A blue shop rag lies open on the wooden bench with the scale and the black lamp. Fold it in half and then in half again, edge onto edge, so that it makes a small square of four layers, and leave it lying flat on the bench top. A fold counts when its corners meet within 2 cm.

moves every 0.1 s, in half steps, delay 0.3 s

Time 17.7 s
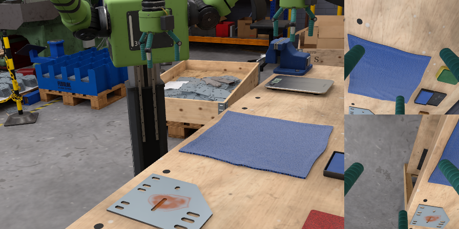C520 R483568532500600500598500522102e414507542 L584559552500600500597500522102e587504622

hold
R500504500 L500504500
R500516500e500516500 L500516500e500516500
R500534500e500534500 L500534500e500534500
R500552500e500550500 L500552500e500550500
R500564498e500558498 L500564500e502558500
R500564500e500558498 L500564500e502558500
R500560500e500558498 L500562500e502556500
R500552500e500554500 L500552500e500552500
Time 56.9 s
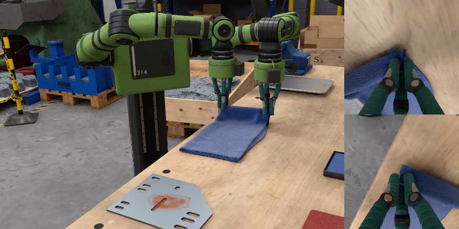C520 R530605544500600500587500549008e461544548 L561604527500600500586500450008e588556591

R498496498 L498494498
R489472484 L491472485e485480486
R477448466 L484446468
R465436445 L472438450
R457444433 L463446436
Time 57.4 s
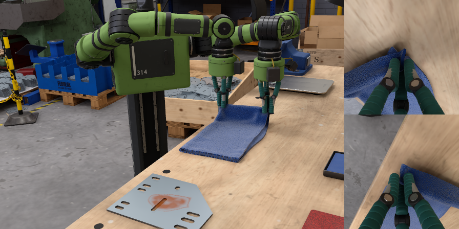C520 R530604544500600500587500549008e461543548 L560604526500600500586500450008e588556590

R453464423 L455464425
R452480417 L454480417
R452496415 L454496417
R452506419 L454506419498500498500
R455518425e472514481 L455518425496500499500
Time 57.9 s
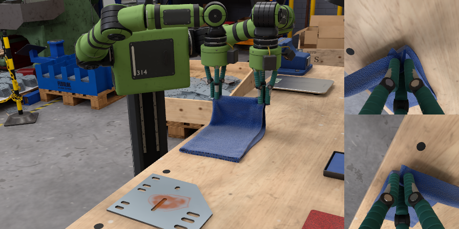C520 R524593533500600500587500549008e455540546 L555593516499600500586501450008e578550580

R458528430e474514482 L458528430493500497500
R462534438 L463534436489500498500
R465534442498500500500 L467536441487500498500
R467532445 L470534447486500499500
R470532449 L470532451484500499500
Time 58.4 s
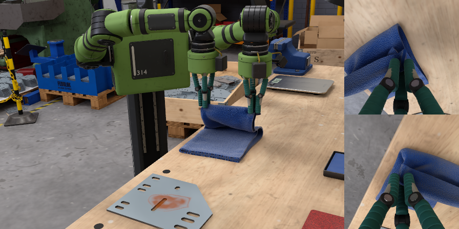C520 R514595516500600501587500549008e449543541 L545595499500600499586500450008e561551566

R473532452 L473532454482500499500
R476534458 L476532460480500500500
R482524471 L485524472484500499500
hold
L497502496
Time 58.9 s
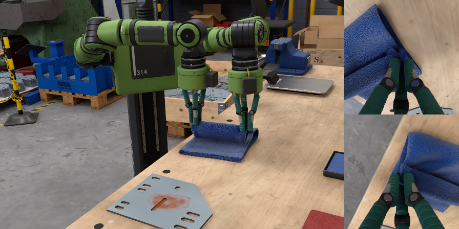C520 R507602504500600500587500549008e446548538 L538602488501599489586494450008e554555561

hold
hold
hold
hold
hold
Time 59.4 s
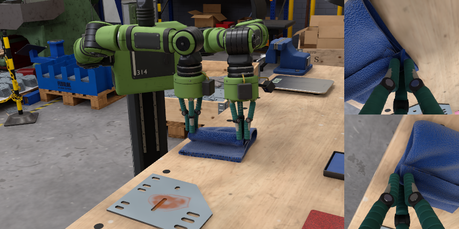C520 R504605501500600500587500549008e445550537 L536605484501598482586490450008e554557561

R498498488 L506500497498500500500
R496496476498500498500 L507500497
R496498476 Le503494504
L506502497
R497500496
hold
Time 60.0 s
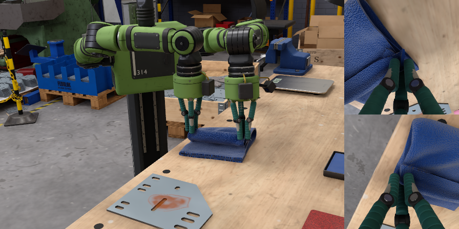C520 R504605498501600499587500549008e445550537 L536605484501598482586490450008e554557561

L500498500498500498500
hold
hold
hold
R500500508500500500514 L507500505500500500515
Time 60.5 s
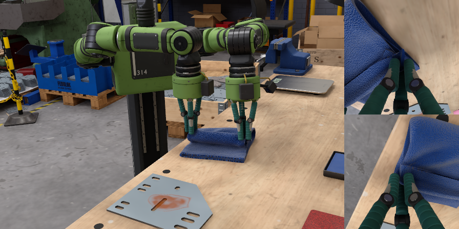C520 R504605497501600499587500549008e445551537 L536605484501598481586490450008e554556561

R497498515500500500534 L514498510500500500534
R498498523 L519498513
R498498523 L517498515
R499500516 L512500510
R498498509500498498497 L505500505502498500500
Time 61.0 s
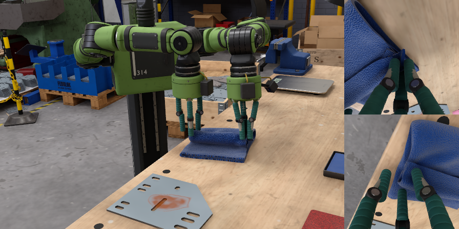C520 R503605499501600499587500549042e444550537 L538605485501598481586489451008e556556562

R501484504497488493500 L497498505507488503500
R507472505493478483482 L491496508511480504500
R519474513489476476500 L490496510511476504500
R531488527489480474482 L492498510511480504500
R542512541492488477500 L495502507
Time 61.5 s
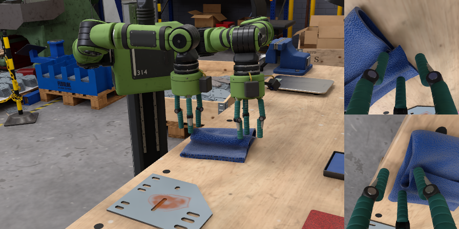C520 R503603502503600498585499552036e441548536 L540604486501598483588491454042e558556563

R548534548493494483500 L501508504
R538556538495498487500 L502514502502498500500
R521564523e495518493 L502518498
R505548507499500494500 L493514485494500499500
R500526502 L484506468486500501500
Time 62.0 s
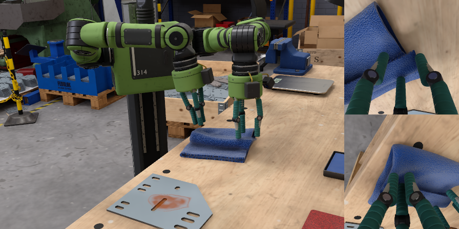C520 R511604508520598491578490562011e433547535 L538605488501599489593495463042e555556562

R500508500 L480498457478500500500
L479494453476500501500
L481496451475500499500
L480496449475500499500
L480496449475500499500
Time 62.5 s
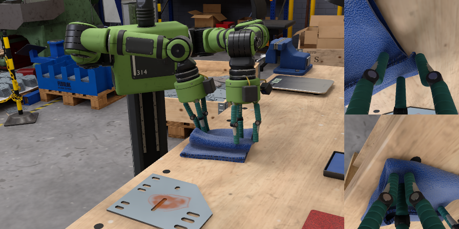C520 R513611510523597490577488562011e432549534 L536606483501598481593492464042e555557561

L481488453474500501500e493494495
L485460462476500501500
L491432475478500500500
L495438487
hold
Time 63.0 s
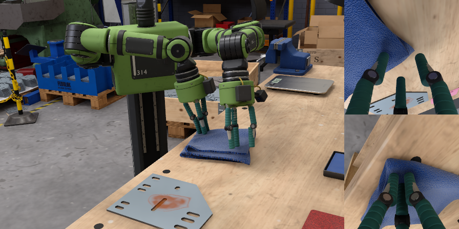C520 R513611510523597490577487562011e432549534 L531604472501592462593484466042e552557560

L502492498
hold
hold
L500500500
R500500500
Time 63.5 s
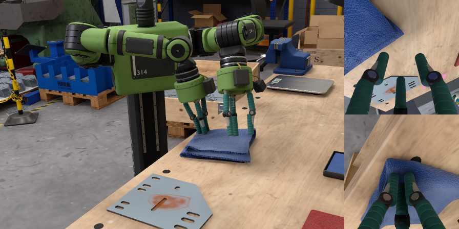C520 R513611510523597490577487562011e432549534 L531596470501590456593482467042e552554561

R500474500 L502504502505490507500
R500446498 L505506503511480514496
R499438496 L505508505514472520500
R496452491500500502504 L503508506516468521497
R487474476501500506500 L503512507516468521500
R479488455502500510510 L505514505518466521500
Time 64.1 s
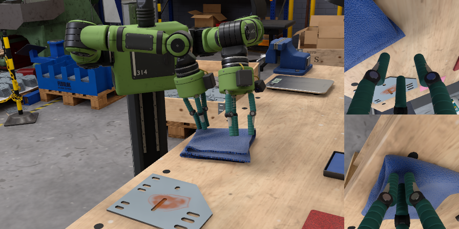C520 R513606510523597491578487562011e432548535 L532596471500591459596488473038e551554561

R468494429501500516500 L507518505518466519500
R461498414502500520506 L507518503517468517497
R457498410502502520500 L505518505515472514500e410514478
R460498416502502520500 L501514506512480510500e422516486
R467500433499500516500 L499506506505488505500e455506490
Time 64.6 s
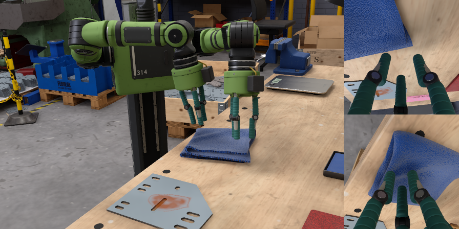C520 R509601501517598491578492562024e435547536 L533599472494595471600505497034e544557558

R480500461 L501500504
R493500483499500504500
hold
hold
R500500500
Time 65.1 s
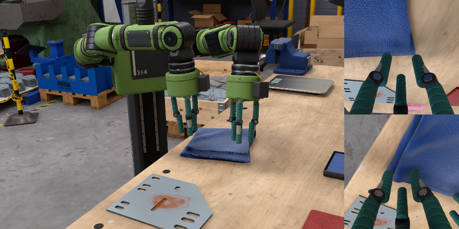C520 R502600487506600493579500562027e446551537 L533601473491597476599511509033e531559555

R500504500 L502502498498500500500e527496501
R502512500500500502500 L506508497494500503500e578496512
R502522500503500504500 L506512501491500508500
R504528499505500503500 L507516503488500510500
R502530500505500503500 L507516503490500510500
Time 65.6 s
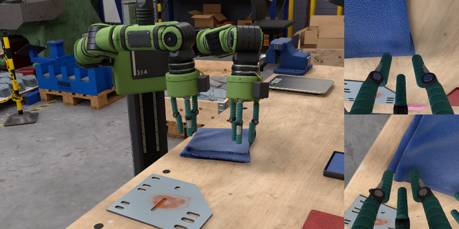C520 R501601487505600492579500562027e447551537 L533602473491597476599511509033e532559555

R500528498 L502520502
R498526500 L498522500
R500524498 L498524500
R500520500 L500520500
L502514500
